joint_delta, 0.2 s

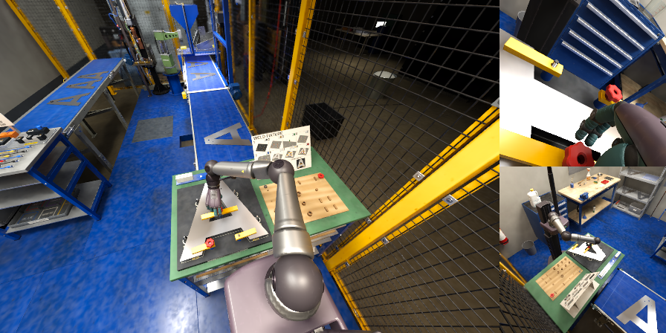R joints 19 91 70 69 128 -89 57, 497 155 93, 1 1 -100, -97 23 -1, 48, tips 15 15 124, 24 78 126, 7 78 125, -10 40 66, -21 39 59. Torso joints 859. Base. Camera 21 130 896, 66 -20 -72, -29 -96 0

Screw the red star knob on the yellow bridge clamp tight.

R404483469473403379232501t500500500i500500500m500500500r500500500l500500500
